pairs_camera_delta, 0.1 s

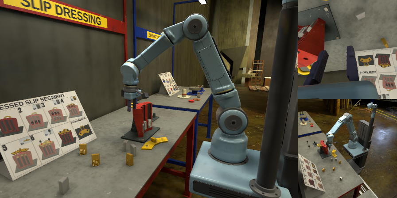R -94 48 890, -7 97 25, -42 20 -88, 40. Base. Camera 440, 0 -98 -22

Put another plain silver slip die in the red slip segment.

position x=-27 y=+41 z=-29 rotation rx=-3.5 ry=-3.7 rz=-8.5 | base forward=+0 left=+0 turn_left=+0.0
